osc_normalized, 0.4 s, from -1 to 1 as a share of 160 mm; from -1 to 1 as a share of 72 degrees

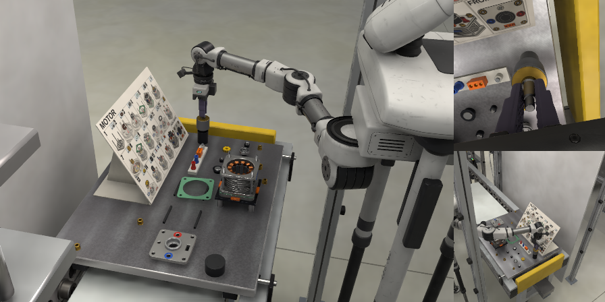R 671 -518 128, 0 0 -100, -9 -100 0, 14. Base. Camera 451 971 965, 7 -83 -56, -99 -11 3

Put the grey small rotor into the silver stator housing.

[0.004, 0.016, 0.169, 0.000, 0.000, 0.000, 0.99, 0.000, 0.000, 0.000]
